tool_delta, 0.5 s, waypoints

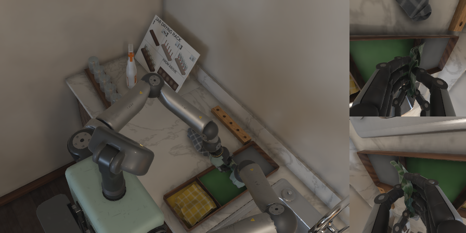R 398 1326 777, 20 88 43, -74 42 -53, 2, tips 0 -8 146, 23 0 145, 0 11 149, -23 3 146. L 333 1324 837, 42 90 12, 74 -42 53, 1, tips 0 17 145, 23 -1 145, 0 -3 148, -23 2 146. Base. Camera 2320, 6 76 64, 100 -8 0

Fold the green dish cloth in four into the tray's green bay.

R501553501504500499498t500511495i500499499m500489496r500497499 L501446502496500500499t500493498i500501500m500507497r500502499 B500500500
